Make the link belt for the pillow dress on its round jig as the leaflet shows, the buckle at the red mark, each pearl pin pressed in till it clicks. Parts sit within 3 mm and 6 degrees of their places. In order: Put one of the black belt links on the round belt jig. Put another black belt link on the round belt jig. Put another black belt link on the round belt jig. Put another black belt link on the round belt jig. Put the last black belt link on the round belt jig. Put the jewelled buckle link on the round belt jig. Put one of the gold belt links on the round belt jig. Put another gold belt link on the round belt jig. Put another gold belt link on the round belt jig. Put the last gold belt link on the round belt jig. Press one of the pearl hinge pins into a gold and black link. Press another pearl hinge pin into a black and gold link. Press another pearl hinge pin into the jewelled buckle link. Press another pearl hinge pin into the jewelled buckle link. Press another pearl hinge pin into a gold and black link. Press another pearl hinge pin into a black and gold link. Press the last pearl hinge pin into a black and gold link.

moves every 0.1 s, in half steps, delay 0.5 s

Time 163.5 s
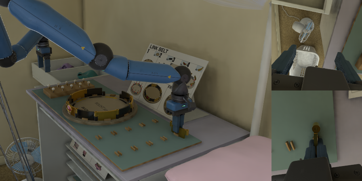C521 R542660556500600500582500557007e466580540 L369646714500600500557500418094e345610641

R499470498
R499462498
R500456500
R498456501
R497468503500504500500
R495478507500510500500
R492480512500518500500
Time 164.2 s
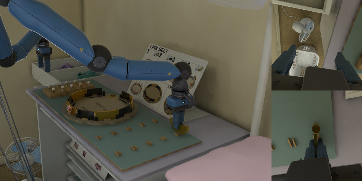C521 R542655556500600500582500557007e464582540 L370646714500600500557500418094e345610641

R486480517500526500500
R481488524501534502500
R476498531501538502500
R471500537500538500500
R468498543500538500500
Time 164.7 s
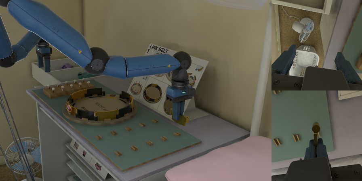C521 R541646557500600500585500552007e462584540 L369646714500600500557500418094e345610641

R463498550498538501500
R459500556500538500500
R455500559500538500500
R455500559501538502500
R455500559501538502500
